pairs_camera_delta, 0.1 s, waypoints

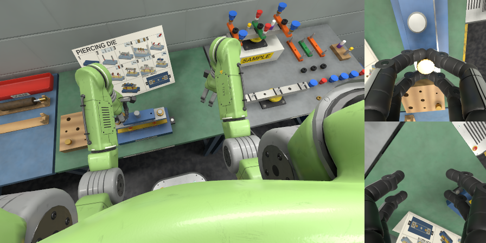R 130 -115 752, 0 38 92, -51 79 -33, 60, tips 18 -38 146, 18 38 147, -18 38 147, -18 -38 147. L -256 -26 730, 0 39 92, 6 92 -39, 0, tips 19 7 144, 18 -5 144, -18 -6 146, -18 5 146. Base. Head -13 67. Camera 839, 0 -39 -92

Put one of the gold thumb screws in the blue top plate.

R: position x=+0 y=+0 z=+1 rotation rx=+0.0 ry=-0.2 rz=-0.5 grip=+1 thumb thumb_x=+0 thumb_y=+0 thumb_z=+0 index index_x=+0 index_y=+1 index_z=+0 middle middle_x=+0 middle_y=+0 middle_z=+0 ring ring_x=+0 ring_y=-1 ring_z=+0 | L: position x=+2 y=-1 z=+0 rotation rx=-0.4 ry=+0.3 rz=+0.5 thumb thumb_x=-1 thumb_y=-6 thumb_z=-3 index index_x=+0 index_y=+11 index_z=-5 middle middle_x=+0 middle_y=+15 middle_z=-7 ring ring_x=+0 ring_y=-16 ring_z=-8 | base forward=+0 left=+0 turn_left=+0.0 | head pan=+0.0 tilt=-0.1
